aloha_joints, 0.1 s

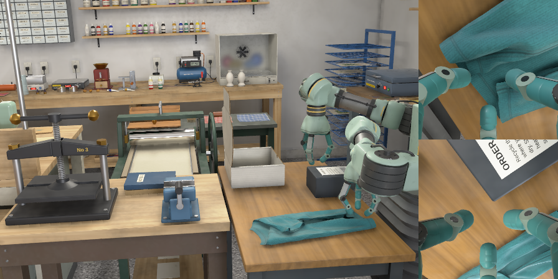R joints 105 36 -82 114 -116 125 102, 419 -147 143, 0 0 -100, -41 91 0, 34, tips 0 -25 147, 22 13 146, -22 13 147. L joints 93 20 -84 128 -122 116 80, 338 41 41, 0 1 -100, 98 17 0, 40, tips 0 28 147, 24 -14 147, -24 -14 147. Torso joints 266. Base. Camera 853 1266 622, -6 -96 -27, -100 7 -3
[1.620, 0.340, -1.462, 2.232, -2.136, 2.030, 1.394, 0.28, 0.000, 0.028, 0.147, 0.024, -0.014, 0.147, -0.024, -0.014, 0.147, 1.837, 0.635, -1.427, 1.994, -2.019, 2.182, 1.780, 0.24, 0.000, -0.025, 0.147, 0.022, 0.013, 0.146, -0.022, 0.013, 0.147, 0.266, 0.000, 0.000, 0.000]

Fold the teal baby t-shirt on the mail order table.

[1.614, 0.339, -1.470, 2.240, -2.149, 2.019, 1.390, 0.28, 0.000, 0.028, 0.147, 0.025, -0.014, 0.147, -0.024, -0.014, 0.147, 1.837, 0.635, -1.427, 1.994, -2.019, 2.182, 1.780, 0.24, 0.000, -0.025, 0.147, 0.022, 0.013, 0.146, -0.022, 0.013, 0.147, 0.266, 0.000, 0.000, 0.000]
